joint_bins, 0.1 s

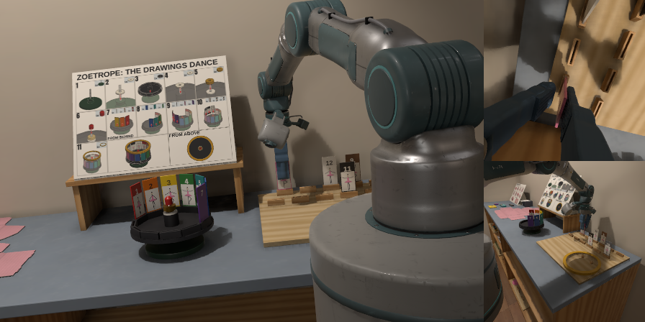R joints -13 71 46 0 63 -77, 762 171 811, 0 0 -100, -100 0 0, 15. Torso joints 179. Base. Camera -696 223 1213, 97 4 -23, 1 -99 -11

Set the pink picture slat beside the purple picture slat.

128 129 127 128 129 128 42 128 128 128 128
